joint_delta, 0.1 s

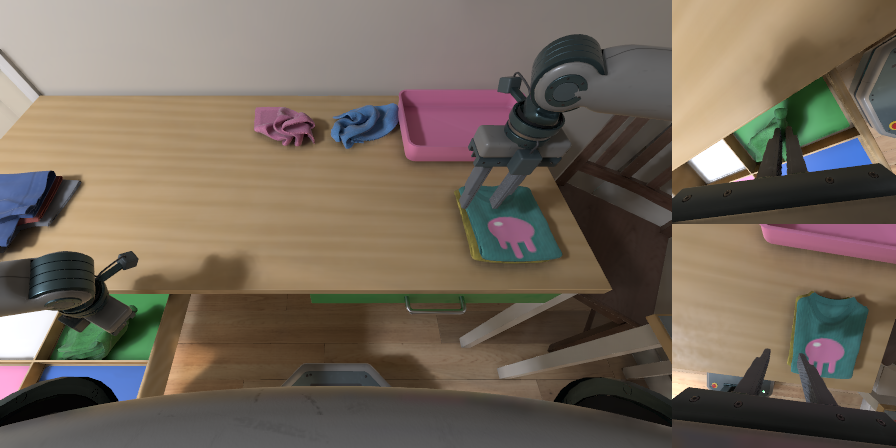R joints 96 58 -100 126 90 -84 68, 482 -286 898, 0 0 -100, 0 -100 0, 50. L joints 61 83 -107 137 43 -80 42, 291 482 705, 0 30 -95, -42 -86 -27, 8. Torso joints 654. Base. Head 0 57. Camera 124 1 1366, 54 0 -84, 0 -100 0

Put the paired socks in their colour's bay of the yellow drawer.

L485458494505478462548499 B500500500
